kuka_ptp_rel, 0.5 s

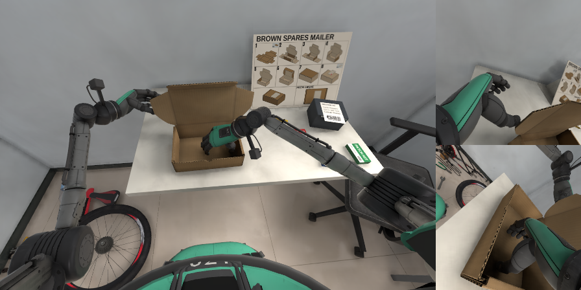R joints 41 35 -53 96 70 -59 -52, 471 -46 18, 18 2 -98, 4 100 2, 71, tips 14 2 124, 21 89 126, 4 88 125, -12 89 122, -28 91 108. L joints 26 13 4 84 63 -57 18, 619 168 135, 16 -88 -45, -98 -17 0, 70, tips 15 -4 124, 21 -89 126, 4 -89 125, -13 -90 122, -27 -89 109. Torso joints 270. Base. Head -5 48. Camera 117 -7 535, 59 -6 -80, -9 -100 1

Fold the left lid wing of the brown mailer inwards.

R: PTP_REL {A1 -0.03, A2 0.06, A3 0.04, A4 0.02, A5 0.08, A6 0.02, A7 -0.07}
R: GRIP(56.2)
R: SET_thumb({thumb_x 0.0, thumb_y 3.3, thumb_z 0.7})
R: SET_index({index_x -0.6, index_y -1.5, index_z 0.2})
L: PTP_REL {A1 -10.15, A2 0.02, A3 1.17, A4 12.43, A5 -0.68, A6 -0.44, A7 2.90}
L: GRIP(70.1)
